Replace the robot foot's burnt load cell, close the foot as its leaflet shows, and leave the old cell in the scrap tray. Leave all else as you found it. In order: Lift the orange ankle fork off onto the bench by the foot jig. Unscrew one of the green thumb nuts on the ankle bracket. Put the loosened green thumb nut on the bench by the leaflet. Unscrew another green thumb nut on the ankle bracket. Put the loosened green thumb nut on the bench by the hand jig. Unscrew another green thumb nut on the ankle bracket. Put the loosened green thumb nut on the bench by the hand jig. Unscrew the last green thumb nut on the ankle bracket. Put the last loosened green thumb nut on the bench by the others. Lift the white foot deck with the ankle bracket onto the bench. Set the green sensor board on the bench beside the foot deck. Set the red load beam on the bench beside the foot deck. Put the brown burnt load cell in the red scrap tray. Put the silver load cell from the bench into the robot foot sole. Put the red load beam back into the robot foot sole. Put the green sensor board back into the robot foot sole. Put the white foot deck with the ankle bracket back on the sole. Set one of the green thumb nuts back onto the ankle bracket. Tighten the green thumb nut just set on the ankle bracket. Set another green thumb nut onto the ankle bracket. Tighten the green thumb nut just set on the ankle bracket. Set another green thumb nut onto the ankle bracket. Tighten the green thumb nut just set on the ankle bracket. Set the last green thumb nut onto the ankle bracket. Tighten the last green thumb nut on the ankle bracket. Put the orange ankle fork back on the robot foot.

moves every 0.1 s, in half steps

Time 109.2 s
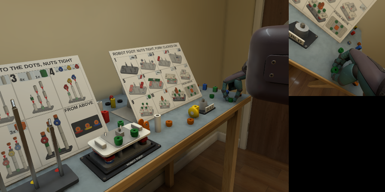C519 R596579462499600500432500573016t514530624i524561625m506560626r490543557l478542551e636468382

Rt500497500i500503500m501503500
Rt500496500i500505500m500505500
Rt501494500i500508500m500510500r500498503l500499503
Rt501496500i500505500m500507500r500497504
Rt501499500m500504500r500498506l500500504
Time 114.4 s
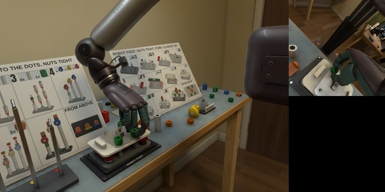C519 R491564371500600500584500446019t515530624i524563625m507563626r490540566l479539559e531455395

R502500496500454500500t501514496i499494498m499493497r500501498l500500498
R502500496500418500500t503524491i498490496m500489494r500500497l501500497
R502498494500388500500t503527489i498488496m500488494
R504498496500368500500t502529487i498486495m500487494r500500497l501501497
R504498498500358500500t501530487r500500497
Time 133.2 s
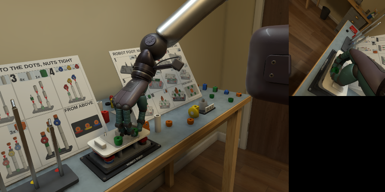C519 R491564371501600501438502421014t518531624i524559625m506560625r490543556l478542551e576460407

R496498504498356502500t498521493i498491497m499491496e434594509
R496498502498354502500i498489497m499490496
R496498500498358500500i498489496
R498498500498372500500t496518494i498490496
R498498500498396500500t495515495i498491497m500491497
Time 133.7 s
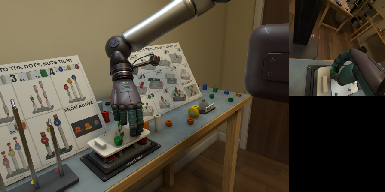C519 R491564371499600500529501404012t518533624i524559625m505561625r490543556l478542551e559472408

R498498500498434500500t495513496i498493498m500492497
Rt495512496
Rt495511496i499494498m501494497
R498498498t495510497i499495498
Rt495509497
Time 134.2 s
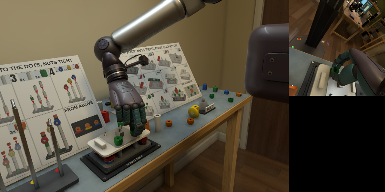C519 R492564372500600499549500413014t515532624i524559625m507562625r490543556l478542551e552472406

Rt497508498i499496499m500494498
R498498498500504500500t500503499i500498500m500497499
R498496498500510500500t501500500i500501500m499500500e508504502
R498492498500530500500t501498500i500503500m500503500e526502506
R498488498500556500500t500496500i500505500m500505500e550496511
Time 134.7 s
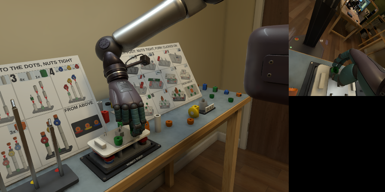C519 R491564371500600500541500409018t516530624i525562625m506564626r490543556l478542551e553472406

R500486498500590500500t499494500i500508500m500506500r500498504l500499503e582488515
R504490498500620500500i499508500m500504500e610484515
R504494500500642500500t499498500i499504500r500498507l501498506e622472509
R504498500498652500500r500500504l500499504
R502498500498650502500r500500504l500500503
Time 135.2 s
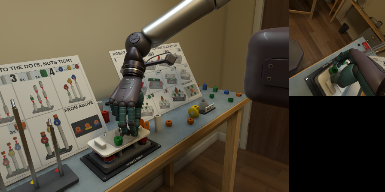C519 R491563372501600501457501410029t515525624i524569625m507569625r490541562l478540556e572467408

R502496498498646502500r500500502l500500502
R500498494498640502500r500500502
R502498494498636502500r500500502
R500496496498634504500l501500501e317328404
R498492502502636504500r500499501l501500501
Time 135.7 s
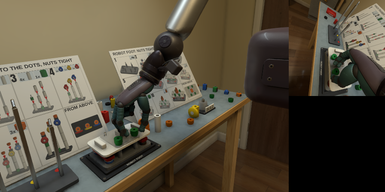C519 R491563369501600497402501483029t515525624i524569625m507569625r490541565l479539558e562439399

R500492510504640502500r500499501e309410384
R504494518508642500500l500500501e333450390
R508496518508644498500e357478400
R510498512506644496500e373494407
R510498504504642496500e393502415
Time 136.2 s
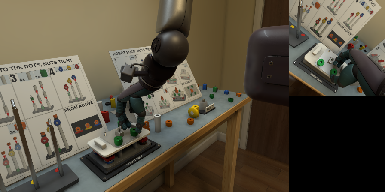C519 R490562372499600498431500573028t515525624i524568625m507569625r490540566l479539559e530427380

R510500500502644496500e411512427
R508500496502646496500e431520445
R506500494500648496500e446532467
R506500492500652498500t501500501
R504500492498654498500
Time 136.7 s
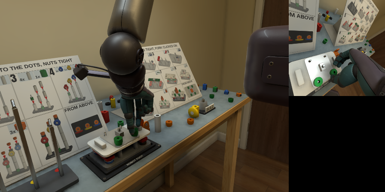C519 R491562372498600501526500597029t515525624i524569625m507569625r490540566l479539559e517431371

R504500492498656498500
R502500492496656498500
R502500492496656498500
R502502494496658500500
R502504494498658500500t500500499
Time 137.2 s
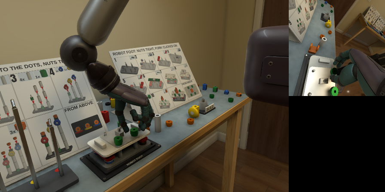C519 R491562372499600501598500522029t515525625i524569625m507569625r490540566l479539559e516440377

R500506496498650500500
R500508498498636500500e549542565
R498508500498606500500e555542565
R500506500498566500500
hold
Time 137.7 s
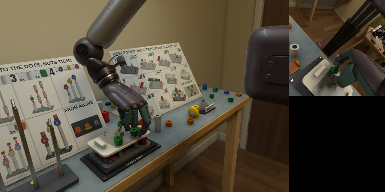C519 R491564371500600501586500448029t515525624i524569625m507569625r490540566l479539559e525448389

R500500498498512500500
hold
hold
R502500500t500503500i500495500m500495500
Rt500504500
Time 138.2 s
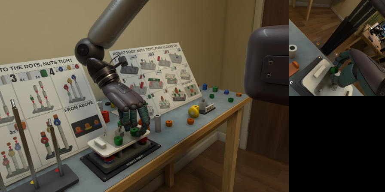C519 R491564371500600500584500446025t516526624i524566626m507567626r490540566l479539559e526449390

Ri500494500m500495500
Rt499503501i500496500m500495500
Rt499503501i500497500
Rt500504500m500499500
R502498500500498502500t501505498i499496499m500497498r500500499
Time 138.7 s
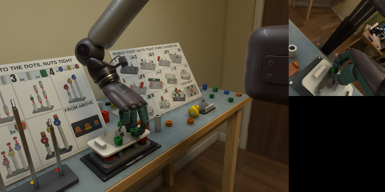C519 R491564371500600500584500446017t515530625i524562626m507563626r490540566l479539559e526449390

R502500498500482502500t501510496i499494498m499494497r500500497l500500498
R502498496500458502500t501509497l501500497
R502498496500422500500t501510497i499494498m499494498r500500497
R502498496500390500500t501516495i499492497m500492497r500500497l501501498
R504498496502368500500t500520493i498490496m500491496r500500497l500500498
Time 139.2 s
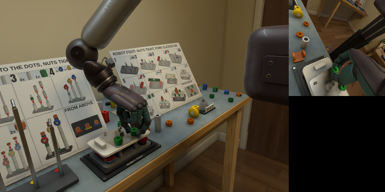C519 R491564371499600499599500487014t517531624i524560625m506561625r490540562l479540556e522448386

R504498498502358500500t500522492i498489496m500490496r500500497l500500498
R504498498502354500500t500524490i498488495m500489495r500500497l500500498
R506496500502352498500t500524491i498488496l500501498
R506496500502352498500t500523491r500501497l500501498
R506496502500352500500t500522492m499490496l500501498
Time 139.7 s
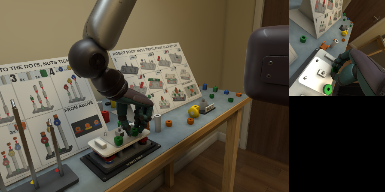C519 R491564371500600500564500577013t516532624i524560625m506560625r490540558l478541553e516440377

R504498502500352500500t500520493i498491497m499492497l500501498
R504498502500352500500t500518494i498492497m500493497r499501499
R504498502502352500500t500516495i499494498m501494498
R504498502502352500500t500514496i499495498m501495498r500502499e542468516
R504498502500354500500t500513496m500496498
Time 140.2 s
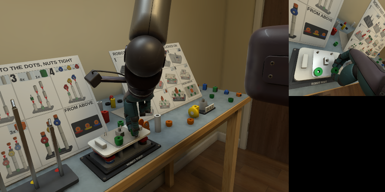C519 R491564372500600500467500594015t514530624i523559625m507560625r490542556l478542551e519431374

R504498502500356500500t500512496i499497499
R504498500500358500500t500513496m500497499
R504498500500360502500t501518495i499496499m500496499e613498579
R502498500500360502500t501523492i499493498m500493497
R504498500500358504500t502524491i499492497
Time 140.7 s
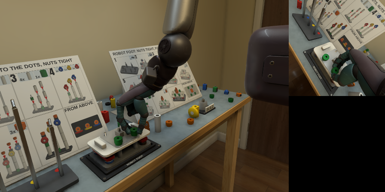C519 R491564371500600498403501525014t514530624i523558625m506560625r490543556l478542551e537429386

R504500500500362502500t502523492i499493497
R504500506502368502500t502521493i499495498e719634616
R504500510504372502500t503520494i499496499m499493497e699668598
R502498510504368504500t503519494i499497499m499494498e649682572
R500496508500362504500i499496498e574670545
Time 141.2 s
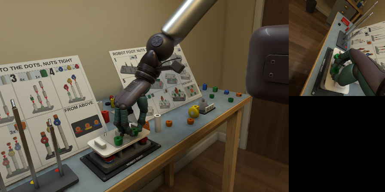C519 R491564371501600501422502437014t515531624i523559625m506560625r490543556l478542551e573451405

R498498506498356504500t501517495i499494498e496634524
R498498502496354502500t500517494
R498498500498352502500t499518494i499491497m500492497
R498498498498356500500t498517494e384544491
R500498500498370500500
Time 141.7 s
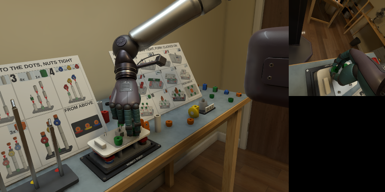C519 R491564371499600501511501401013t516532624i524560625m505561625r490543556l478542551e564470408

R502498500498394498500t498516494
R502498500500430498500
hold
hold
Rt500514496i498493498m501493497
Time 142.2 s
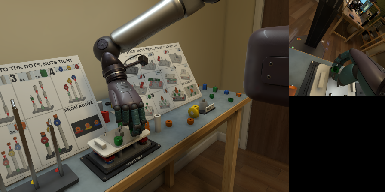C519 R491564371500600500548500412013t514532623i524560625m505561625r490543556l478542551e552472406

Rt499510497i498494498m501494497
Ri498495499m500495498
R502498500500502500500t500505499i500498499m500497499
R502496500500508502500t501500500i501500500m499500500
R502492500500526502500t500498500i501502500m500502500
R502488500500552502500t500496500i500504500m499504500
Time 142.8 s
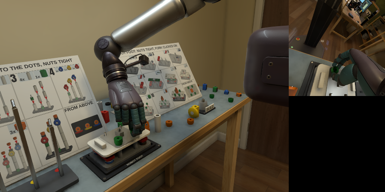C519 R491564372500600500544500410017t515531624i525561625m506564626r490543556l478542551e553471406

R502488498500584500500t500494500i499507500m500506500r500498502l500499502e578492515
R502492498498614500500t500496501i499507500r500498506l500499503e604488515
R502496498498632500500r500500505l501497504e616480511
R504496500498644500500t501499500i500501500m501500499r500499503l501499505
R502496498498646502500r500500502l500500503
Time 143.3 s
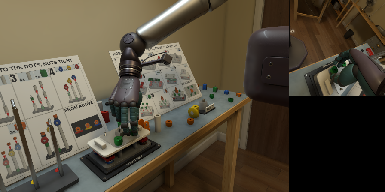C519 R491563372500600501471501404029t514526625i524569625m506569626r490541561l479539556e571467408

R502498498498644502500l500500503
R502498496498642502500r500500502
R502498494498638502500r500500502
R502496494498638502500l500500501e331324410
R500494500500642504500r499500502l500500501
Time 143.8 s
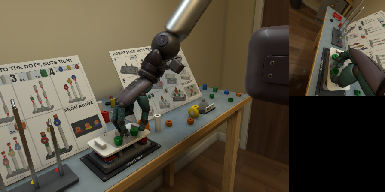C519 R491563370501600498405501470028t515525624i524568625m506568625r491541564l478539559e564440401

R500492510504646502500
R504494516506646500500r500500502e325444388
R508496516506644498500m499501501e351474398
R510498510506642496500e373494409
R510498506504642494500e391504417
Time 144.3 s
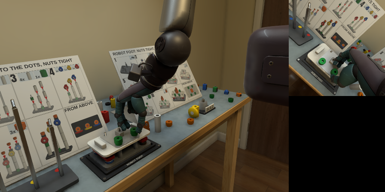C519 R490562371498600498423500564029t515525624i524568625m506569625r490541566l478539559e531428381

R510500500502644494500e411512431
R508500496502646496500e427520447
R506500494500648496500e444530467
R506500492500648496500
R506504490498648498500
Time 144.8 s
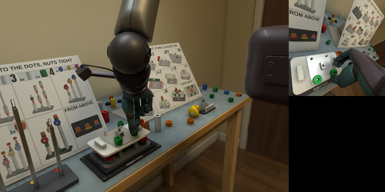C519 R491562373498600500514500599029t515524624i524568625m506569625r490541566l478539559e518432372

R504506490498644498500
R502510490496634498500
R502510492496612498500
R502508494498574498500
hold
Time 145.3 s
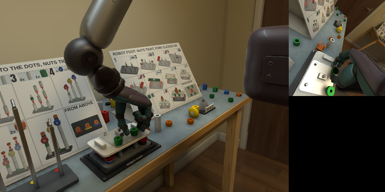C519 R491564372499600500584500554029t515525624i524568625m506569625r490541566l478539559e515440376

hold
hold
hold
Rt500502500i500498500m501497500
Rt500504500i500496500m501495500
Rm500495500
